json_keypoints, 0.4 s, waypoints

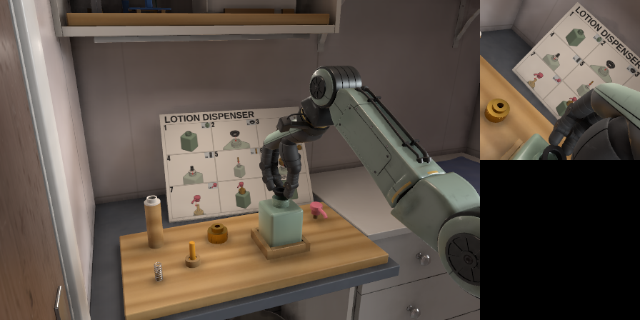R 691 -145 169, 0 0 -100, 98 -21 0, 30, tips 20 30 148, 31 80 149, 8 80 150, -13 49 76. Base. Camera 180 410 497, 72 -61 -34, -65 -76 -1
{"arm": {"points": [691.2, -144.9, 288.7, 666.3, -139.4, 168.7, 715.5, -149.9, 168.6], "thumb": [19.6, 30.5, 148.5], "index": [31.0, 79.9, 149.5], "middle": [7.7, 80.0, 149.9], "ring": [-13.5, 49.3, 76.3]}, "base": [0.0, 0.0, 0.000]}

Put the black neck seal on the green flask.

{"arm": {"points": [690.5, -144.3, 273.3, 672.7, -140.3, 153.4, 707.6, -147.8, 153.3], "thumb": [19.8, 33.1, 147.9], "index": [30.8, 78.4, 149.1], "middle": [7.7, 78.2, 149.3], "ring": [-13.5, 48.9, 76.4]}, "base": [0.1, 0.0, 0.000]}
